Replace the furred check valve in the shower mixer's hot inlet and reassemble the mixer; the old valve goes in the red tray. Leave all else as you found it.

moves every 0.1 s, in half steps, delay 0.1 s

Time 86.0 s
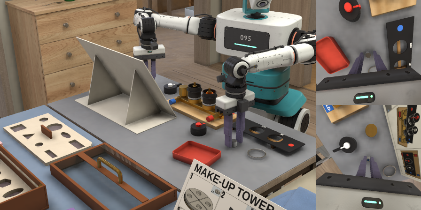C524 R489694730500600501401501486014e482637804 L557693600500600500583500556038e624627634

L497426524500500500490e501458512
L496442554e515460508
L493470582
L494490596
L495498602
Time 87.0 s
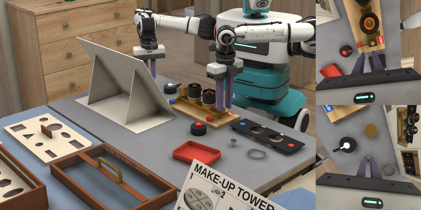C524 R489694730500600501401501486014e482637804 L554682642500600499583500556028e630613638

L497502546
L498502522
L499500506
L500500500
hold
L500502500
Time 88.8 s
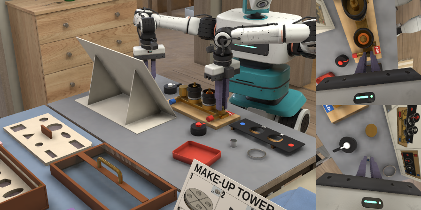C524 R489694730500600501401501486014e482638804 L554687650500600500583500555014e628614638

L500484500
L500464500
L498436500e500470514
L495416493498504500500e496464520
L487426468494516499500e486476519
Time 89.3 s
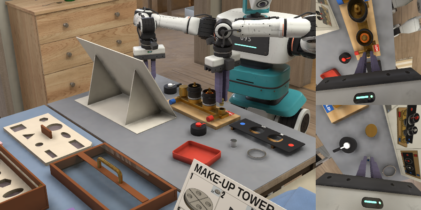C524 R489694730500600501401501486014e482637804 L553674650500600499584500555014e628608641

L480454442490526497500e478492514
L474486427488530499500e475506505
L472508425486532500500e478514500
L472520425484534500500e476518499
L470520424484534500500e476518499
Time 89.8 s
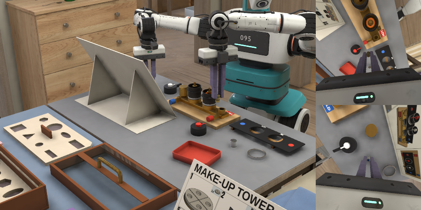C524 R489694730500600501401500486014e482638804 L547670631500599489596504529014e622610642

L468520426484534500500e474520499
L468518426486534500500e474518501
L470520426486534500500
L472518426484532500500
L472520428484532500500
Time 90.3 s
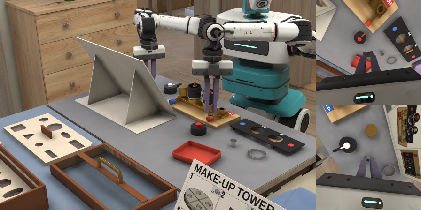C524 R489694730500600501401500486014e482638804 L538675611495597477600504496014e615616643

L470520428486534500500
L468518426486534500500
L468518426484534500500
L468518428484532500500
L469518434486530500500
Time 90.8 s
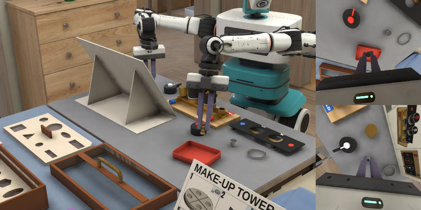C524 R489694730500600501401500486014e482638804 L530680591487594468594501465014e607625644

L477522455490520501500
L488526477494510501500
L495518491
hold
hold
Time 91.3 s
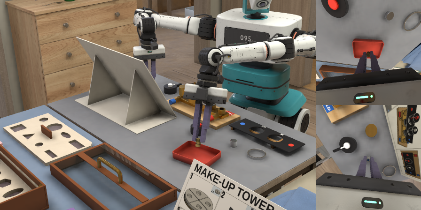C524 R489694730500600501401501486014e482638804 L527684585483592465590500456014e604629645

hold
L496514496
L493528493
L494536495
L498534496
L502526498e505502494
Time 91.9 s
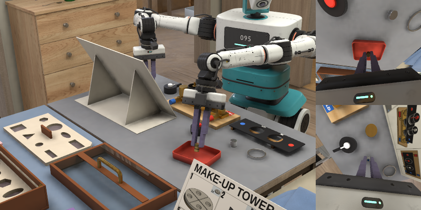C524 R489694730500600501401501486014e482638804 L526689584483592465590500456014e602632646

L500512500500500500514
L500502500500500500513
hold
hold
hold
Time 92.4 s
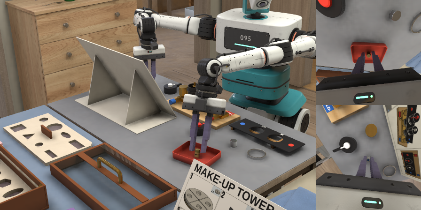C524 R489694730500600501401501486014e482638804 L526693584483592465590500456028e602633645

hold
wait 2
R500484500 L502482502
R504462496 L508468505502498500511
R516436484 L529472515510488497500
R528420467 L551488528521478494500
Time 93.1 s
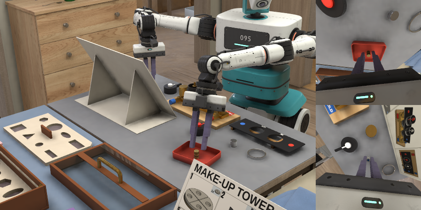C524 R490688729500600501401501486014e482635801 L527689585484593466591500458028e604630645

R544430446e493454431 L567496535525474495500
R560450430e497450415 L574500538525472495500
R569466421 L574500536525472495500
R569474419 L568500538527472493500
R569478417 L564500537527472493500
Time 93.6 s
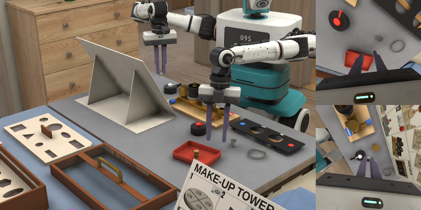C524 R504673712500600502401500486014e481623778 L546688594495599484598502482038e617626637

R571478417498500500500 L561502535525474495500e540494484
R574476416 L544510523519482496500
R572474415e540464408 L523518513510492497500
R569478417e548466413 L507516507
R569478419e554474415
